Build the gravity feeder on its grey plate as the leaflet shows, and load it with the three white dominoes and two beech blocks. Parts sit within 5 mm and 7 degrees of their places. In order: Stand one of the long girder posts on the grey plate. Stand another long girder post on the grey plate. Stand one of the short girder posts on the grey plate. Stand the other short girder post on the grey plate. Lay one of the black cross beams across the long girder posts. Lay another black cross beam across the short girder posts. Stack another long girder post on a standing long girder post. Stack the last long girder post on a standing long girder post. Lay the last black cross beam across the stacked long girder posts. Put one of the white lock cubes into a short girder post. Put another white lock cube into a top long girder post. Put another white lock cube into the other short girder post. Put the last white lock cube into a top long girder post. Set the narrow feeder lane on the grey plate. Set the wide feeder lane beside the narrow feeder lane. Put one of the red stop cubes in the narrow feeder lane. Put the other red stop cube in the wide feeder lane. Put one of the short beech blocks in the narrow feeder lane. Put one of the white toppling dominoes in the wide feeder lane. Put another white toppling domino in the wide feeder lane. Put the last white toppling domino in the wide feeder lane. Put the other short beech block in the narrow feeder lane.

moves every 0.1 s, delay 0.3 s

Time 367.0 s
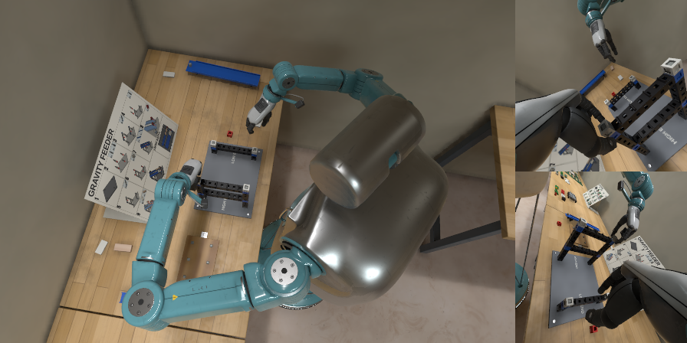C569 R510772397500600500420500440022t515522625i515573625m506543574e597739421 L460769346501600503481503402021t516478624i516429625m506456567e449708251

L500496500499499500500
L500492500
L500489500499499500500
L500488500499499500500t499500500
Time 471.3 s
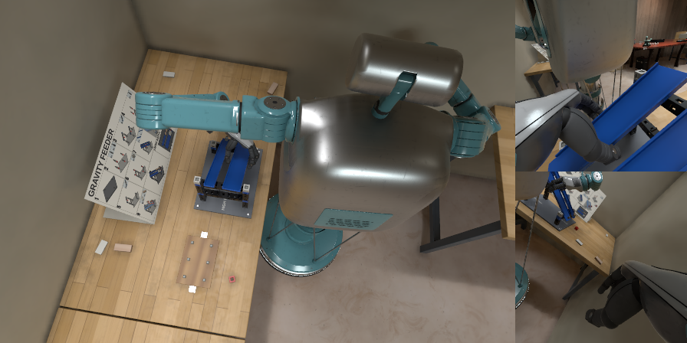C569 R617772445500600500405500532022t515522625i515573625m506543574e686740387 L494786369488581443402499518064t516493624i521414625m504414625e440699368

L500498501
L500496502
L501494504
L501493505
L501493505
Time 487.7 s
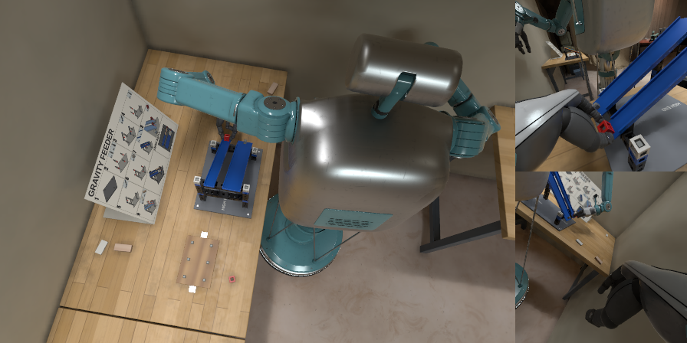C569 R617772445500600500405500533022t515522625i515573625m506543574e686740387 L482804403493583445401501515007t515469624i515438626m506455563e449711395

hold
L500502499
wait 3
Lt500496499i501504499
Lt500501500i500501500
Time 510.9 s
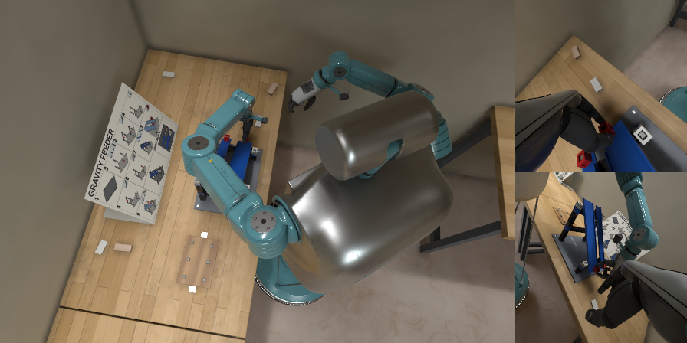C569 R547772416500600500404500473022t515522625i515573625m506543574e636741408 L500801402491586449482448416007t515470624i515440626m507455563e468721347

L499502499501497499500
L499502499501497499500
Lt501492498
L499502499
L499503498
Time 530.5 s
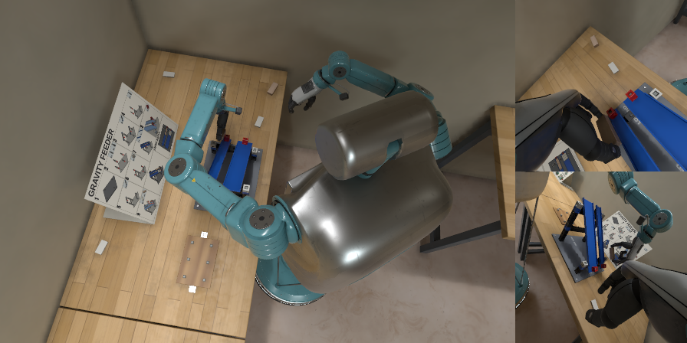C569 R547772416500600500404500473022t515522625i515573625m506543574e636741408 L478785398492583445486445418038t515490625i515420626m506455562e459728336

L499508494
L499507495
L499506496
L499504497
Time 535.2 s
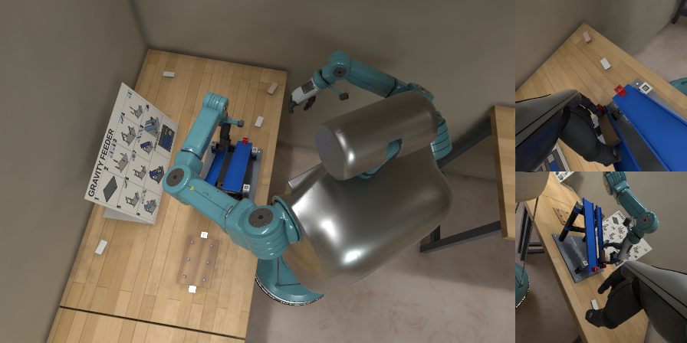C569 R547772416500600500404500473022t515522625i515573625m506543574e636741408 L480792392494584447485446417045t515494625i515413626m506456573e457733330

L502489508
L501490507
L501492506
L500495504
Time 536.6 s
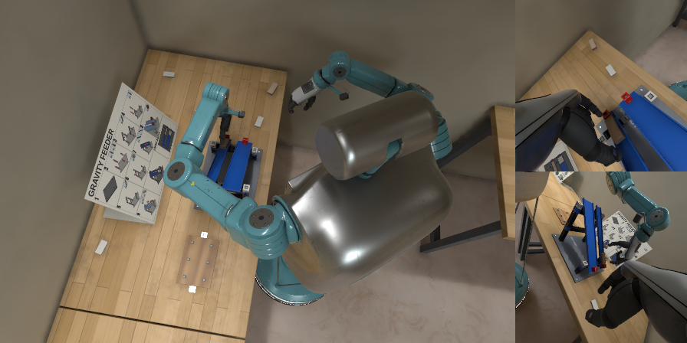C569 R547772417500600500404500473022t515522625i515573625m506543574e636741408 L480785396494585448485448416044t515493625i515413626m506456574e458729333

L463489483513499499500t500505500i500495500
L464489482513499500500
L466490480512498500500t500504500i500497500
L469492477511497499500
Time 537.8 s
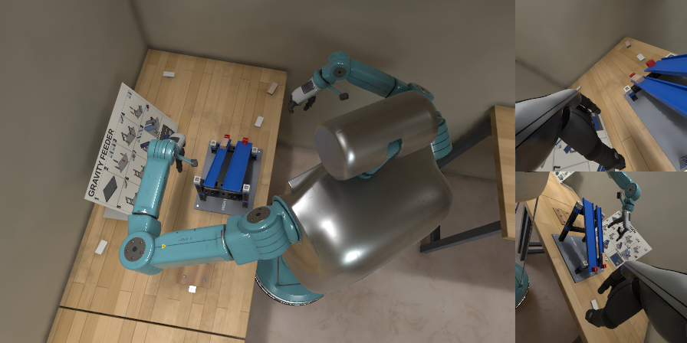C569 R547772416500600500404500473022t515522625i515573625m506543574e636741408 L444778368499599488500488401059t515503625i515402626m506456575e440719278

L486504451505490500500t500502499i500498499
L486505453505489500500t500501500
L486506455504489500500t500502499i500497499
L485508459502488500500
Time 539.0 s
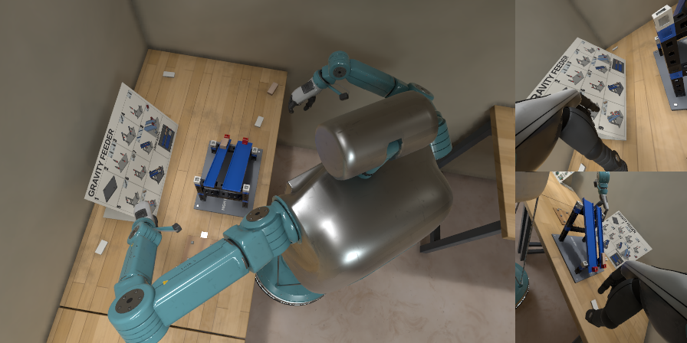C569 R547772416500600500404500473022t515522625i515573625m506543574e636741408 L423787316500600500552501414069t515510624i515396624m506456575e450687247

L483509468500485500500
L486507473500487501500t500501500
L490505481499491501500
L495503490499495500500
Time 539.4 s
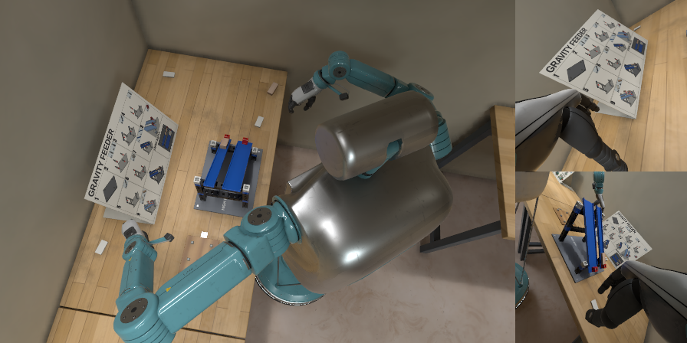C569 R547772416500600500404500473022t515522625i515573625m506543574e636741408 L415791303500600500570500429070t515511623i515395624m506456575e453689243

hold
hold
hold
hold
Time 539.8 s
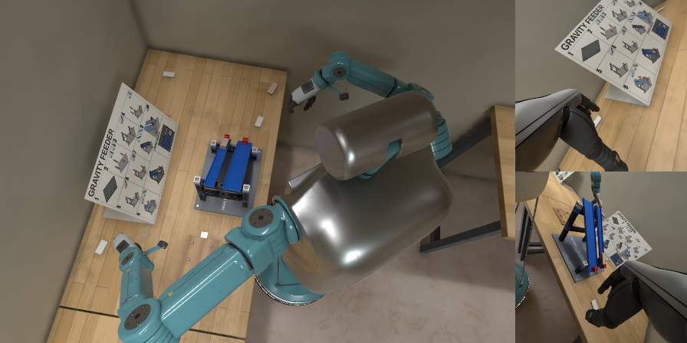C569 R547772416500600500404500473022t515522625i515573625m506543574e636741408 L410794295500600500579500439071t515512623i515396624m506456575e454690240

hold
L500500501
hold
L500500501
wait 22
L496503501500499500500t500498501i500501500
L491505501500498500500t500493501i500504501
L484509501500496500500t500494502m500500499
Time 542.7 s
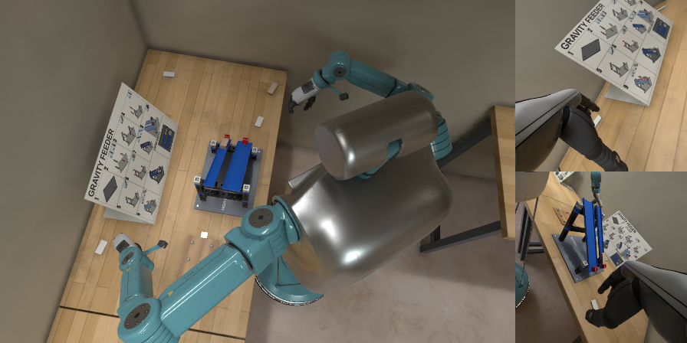C569 R547772416500600500404500473022t515522625i515573625m506543574e636741408 L410794295500600500579500439071t515512623i515396624m506456575e454690241

L479512501500495500500t500491502i500503501m500500497
L478513502500495500500t500496500i500500499m500501500
L478512503500495501500t500496500i500502499m500500501
L478511502500495501500t500494499i500505499
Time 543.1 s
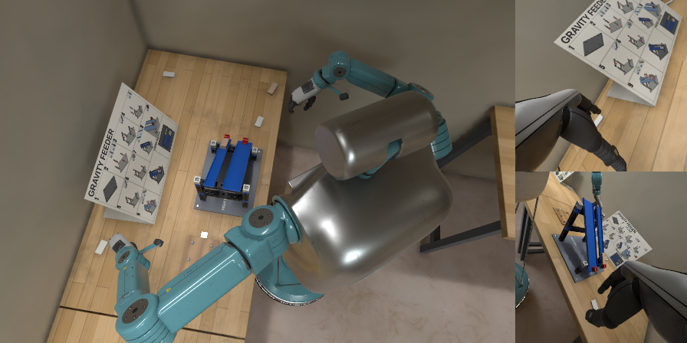C569 R547772416500600500404500473022t515522625i515573625m506543574e636741408 L405796295500600500582500442061t515506625i515404626m506456574e452692243

L477511501500495500500t500494497
L478511501500495500500t500492492i500502497
L478511501500495500500t500490485i500505490
L478511501500495500500t501491485i501510483
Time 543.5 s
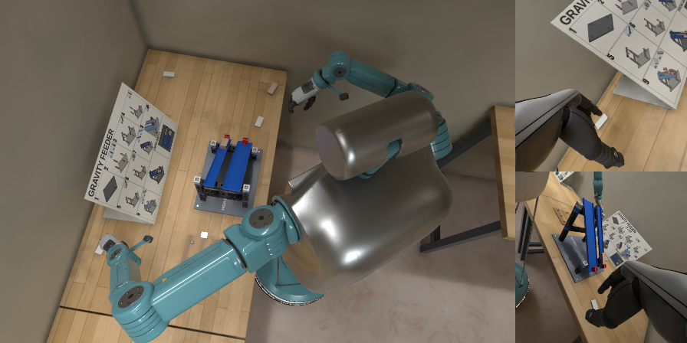C569 R547772416500600500404500473022t515522625i515573625m506543574e636741408 L396802297500600500586500448050t515498625i515410627m506456574e448697249

L479510501500496501500t500495497i500504496m500500499
L482509502500496501500t500496500i500505497m500500497
L484507502499496500500t500496496i500502493m500501500
L485506503499497500500t500498494i500502492m500500501
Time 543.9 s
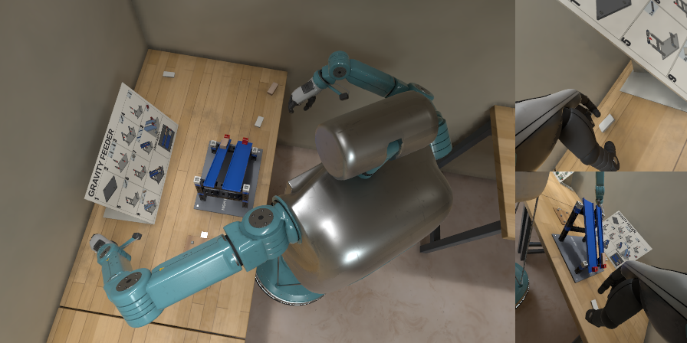C569 R547772416500600500404500473022t515522625i515573625m506543574e636741408 L387806297500600500589500455033t516486610i516420614m506456574e444702256

L485506504500497501500i500501495
L486507503500497501500t501497499i501504499
L487507502500497500500t501495500
L489505501500498500500i501505500
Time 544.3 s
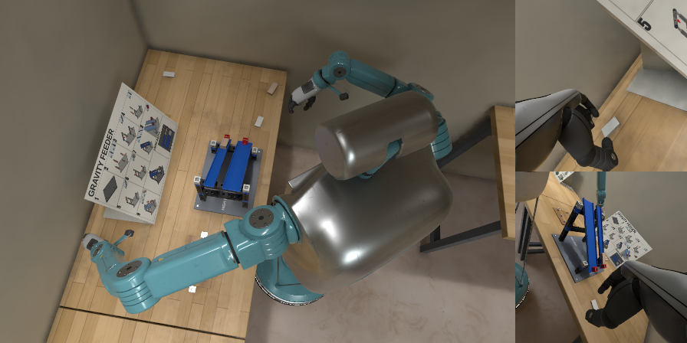C569 R547772416500600500404500473022t515522625i515573625m506543574e636741408 L380810299500600500591500459028t516482607i516422608m506457574e441706262

L491503501500498500500t500499499i500502499
L495502501t500501500i500502500
Lt500502500i500501500
Lt500499500i501503500m500500498
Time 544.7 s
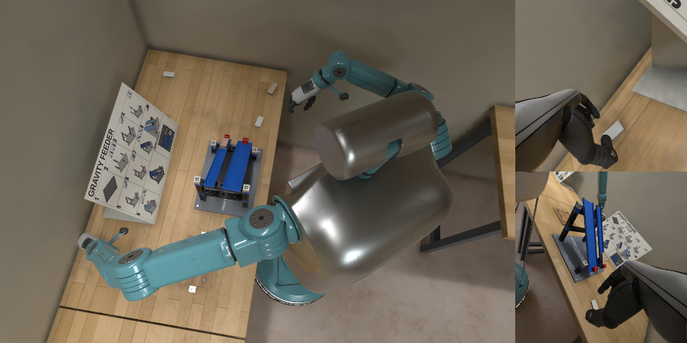C569 R547772416500600500404500473022t515522625i515573625m506543574e636741408 L375812300500600500593500462022t517478607i517427608m506456574e440710269

Lt500499500i500501500m500501500
Lt500497499i500502499m500501500
Lt500499500i499499500m500500501
hold
L499503500
L498506500
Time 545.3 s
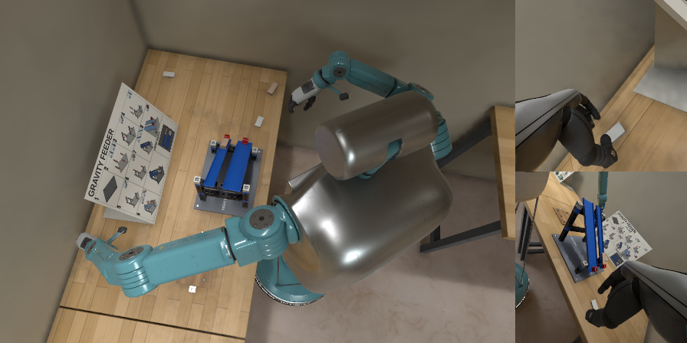C569 R547772416500600500404500473022t515522625i515573625m506543574e636741408 L374813300500600500593500463019t516477606i517430607m506457574e439711270

L498511500
L497514499
L497516498
L497515499
L497514499
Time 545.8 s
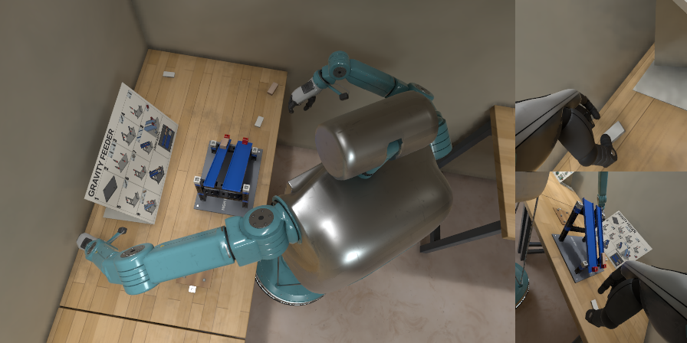C569 R547772416500600500404500473022t515522625i515573625m506543574e636741408 L374815300500600500593500463020t516477606i517429607m506457574e439713272

L497512500
L499510500
L500508500
L500507500
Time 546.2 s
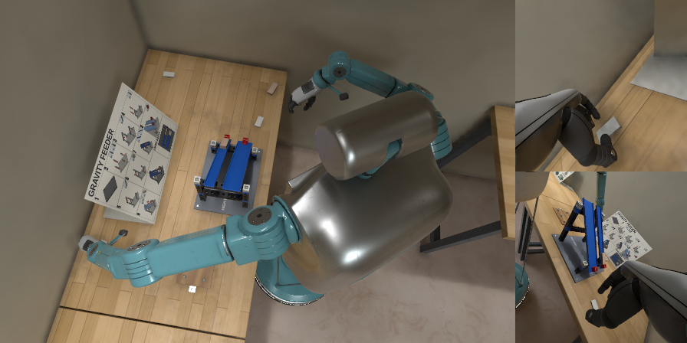C569 R547772416500600500404500473022t515522625i515573625m506543574e636741408 L372821299500600500593500463020t516477606i517429607m506457574e440720276

L500505500
L500503500
L500502500
hold
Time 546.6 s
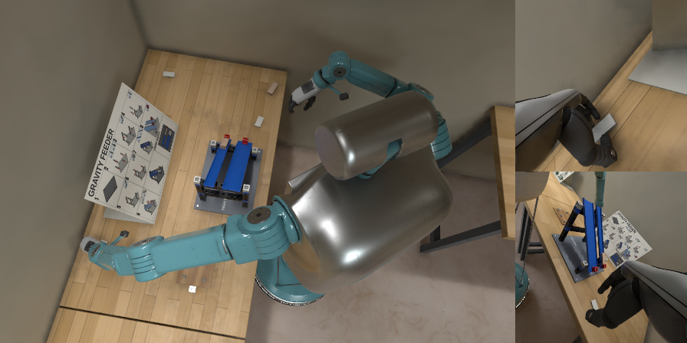C569 R547772416500600500404500473022t515522625i515573625m506543574e636741408 L372825299500600500593500463020t516477606i517429607m506457574e442725279

Li500500501
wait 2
Lt501495500i500504501
hold
L501502500499500500500i501505500
Li500505500
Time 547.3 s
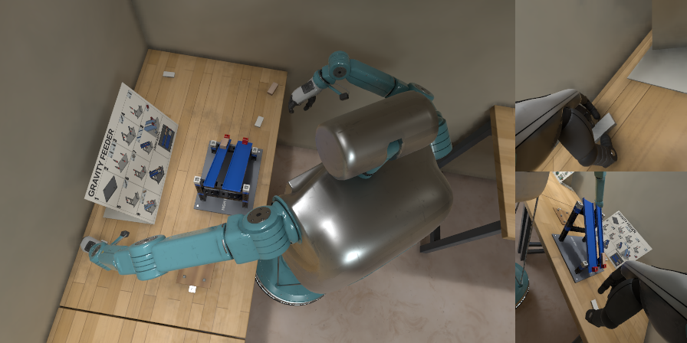C569 R547772416500600500404500473022t515522625i515573625m506543574e636741408 L372826299500600500593500463020t516478606i517429607m506457574e442726280

Lt500499500
Lt500498500i500504501
Lt500501500i500501500
L501501500t500499499i500502499m500500497
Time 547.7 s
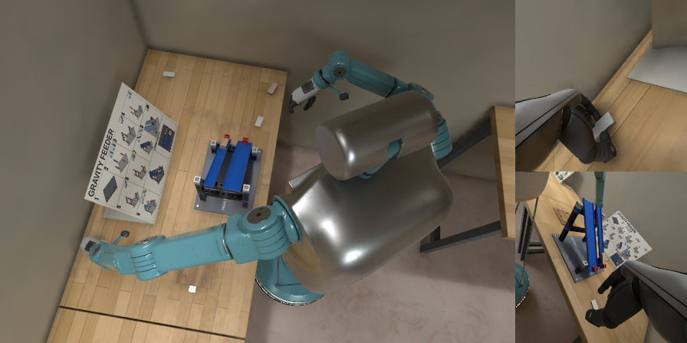C569 R547772416500600500404500473022t515522625i515573625m506543574e636741408 L372826299499600499593500463012t517473606i517434607m506457574e442726280

L501500500
L501497500t500496499i500503499m500500497
L500493500m500500497
L500490500m500500497
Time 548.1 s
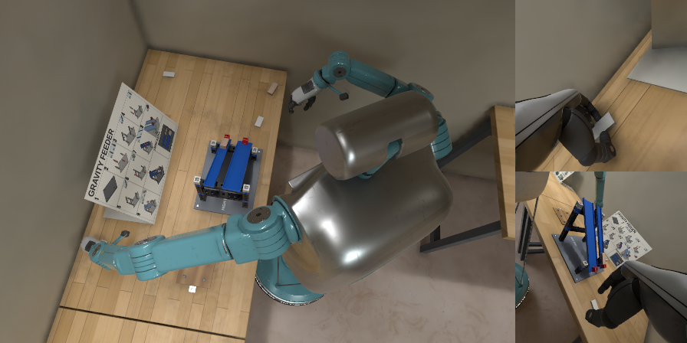C569 R547772416500600500404500473022t515522625i515573625m506543574e636741408 L372826299499600499593500463012t517473606i518436607m506456572e442726280

L500490500i501504499m500500497
L500490500m500500497
L500492500m500500497
L500495500
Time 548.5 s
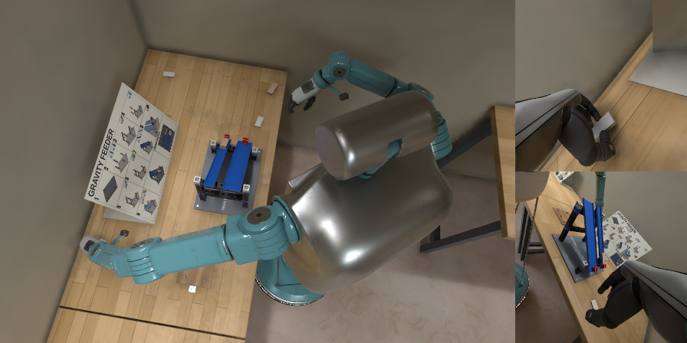C569 R547772416500600500404500473022t515522625i515573625m506543574e636741408 L372823299499600499593500463010t517471606i518436607m506456569e441722278

L500497500m500499498
L500499500
hold
hold
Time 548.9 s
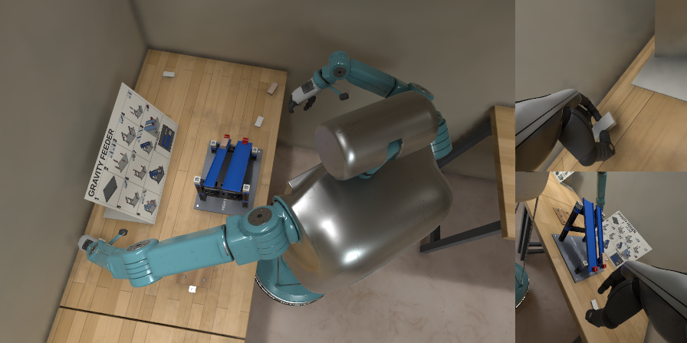C569 R547772416500600500404500473022t515522625i515573625m506543574e636741408 L372820299499600499593500463010t517471606i518436608m506456565e440719276

hold
L502498500
L505494500
L508490499501499500500
L510487499
L511485499
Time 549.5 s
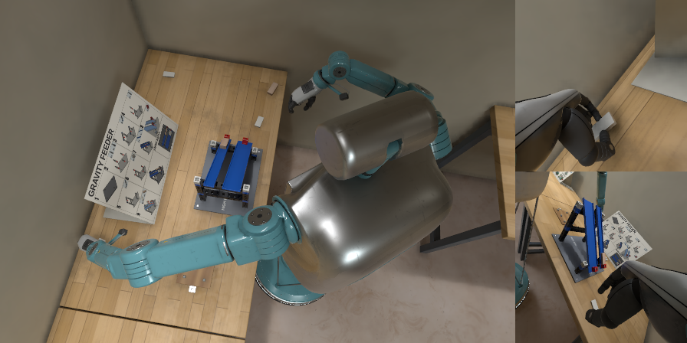C569 R547772416500600500404500473022t515522625i515573625m506543574e636741408 L373820300500600499593500463011t517471606i518436608m506455564e440718275

L513485499500501499500
L520486499500503499500
L528487499500506500500
L534487498500508500500
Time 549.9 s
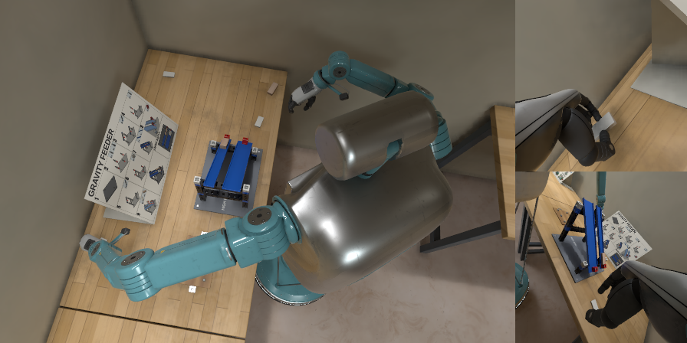C569 R547772416500600500404500473022t515522625i515573625m506543574e636741408 L376814299499600500593501464011t517471606i518436608m506455564e440712268

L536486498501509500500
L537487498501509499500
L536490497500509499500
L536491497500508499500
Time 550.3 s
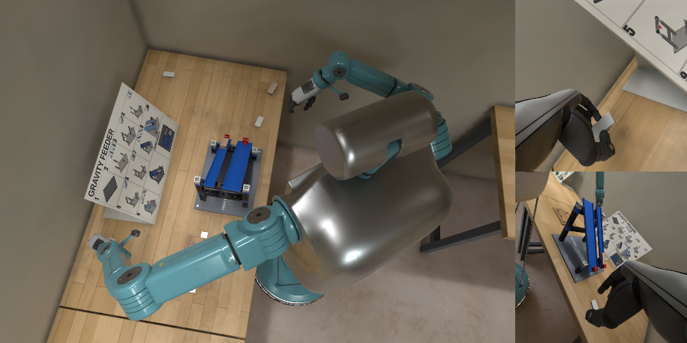C569 R547772416500600500404500473022t515522625i515573625m506543574e636741408 L387809298499600500590500457011t517471606i518436608m506455564e443704258

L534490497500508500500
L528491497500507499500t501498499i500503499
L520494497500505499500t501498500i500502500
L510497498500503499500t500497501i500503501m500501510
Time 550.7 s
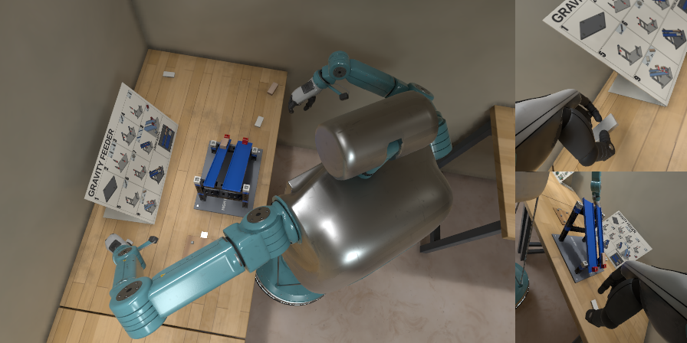C569 R547772416500600500404500473022t515522625i515573625m506543574e636741408 L402804297499600500584501446009t517470606i518438607m506455564e447696250

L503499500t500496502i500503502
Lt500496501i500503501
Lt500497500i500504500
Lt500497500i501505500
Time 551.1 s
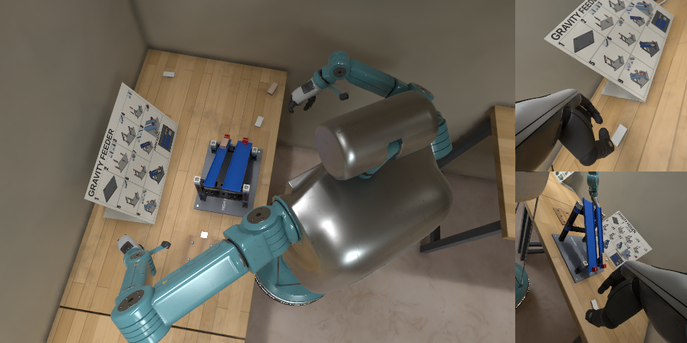C569 R547772416500600500404500473022t515522625i515573625m506543574e636741408 L411801295500600500580500440004t518467605i518441607m506456567e449692246

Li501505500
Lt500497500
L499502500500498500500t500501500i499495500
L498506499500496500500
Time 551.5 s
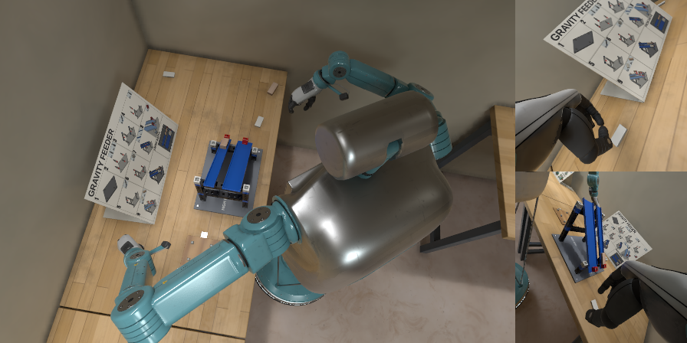C569 R547772416500600500404500473022t515522625i515573625m506543574e636741408 L411801295500600500580500440000t518463607i519446608m506457574e449692246

L497513499500492500500t500504500i499493500
L495518499500488500500t500506500i499494500
L494521499500486500500t500504500
L493523498500486501500t500508501i499492500
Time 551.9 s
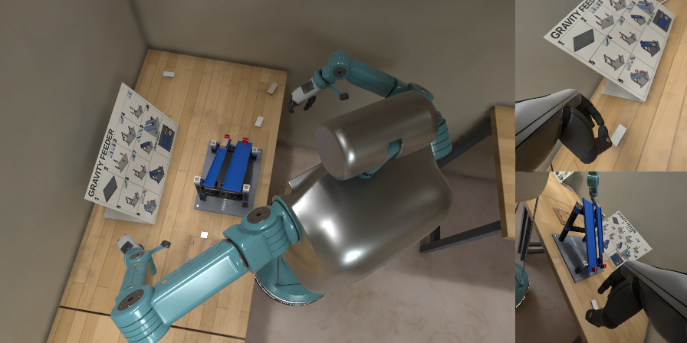C569 R547772416500600500404500473022t515522625i515573625m506543574e636741408 L411802295500600500581500442000t518463607i519444608m506456574e449693247

L493522498500486501500t500504500i500496500
L494520499500488500500t499508501i499492500
L495518500499491500500t499506499
L496515501t499505499
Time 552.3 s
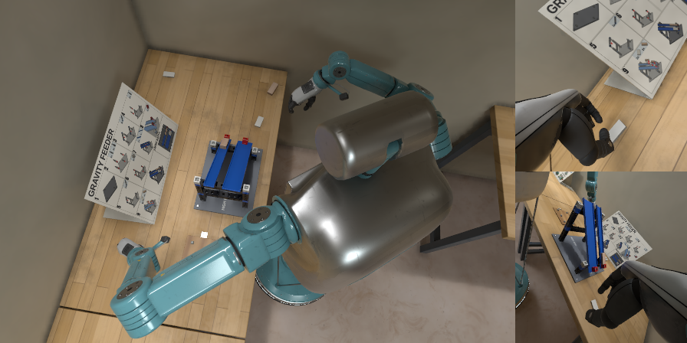C569 R547772416500600500404500473022t515522625i515573625m506543574e636741408 L408810295500600500591500458007t518469607i518437608m506456574e446699252

L498512501500499500500
L499510501
L500510501
L500510501
